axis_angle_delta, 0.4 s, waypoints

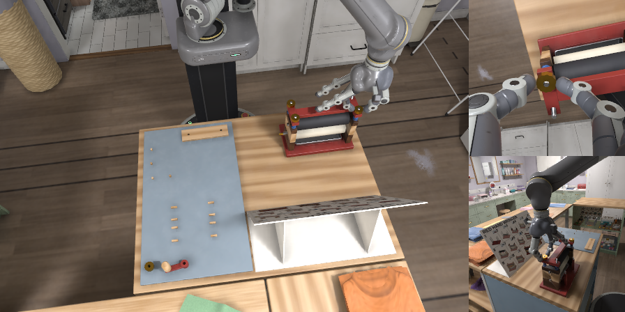R 483 440 200, 0 0 -100, -25 -97 0, 25, tips 0 -27 177, 30 125 157, 0 22 178, -30 125 157. Base. Camera 1158 -5 1055, -54 4 -84, 13 99 -4

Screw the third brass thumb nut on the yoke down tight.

position: 0.0 0.0 0.0; rotation: -0.17 -0.10 0.98 0.3; gripper: 3.6; thumb: 0.0 -0.4 -0.2; index: 0.0 -0.1 0.0; middle: 0.0 0.6 -0.1; ring: 0.0 0.0 0.1
base: 0.0 0.0 0.0
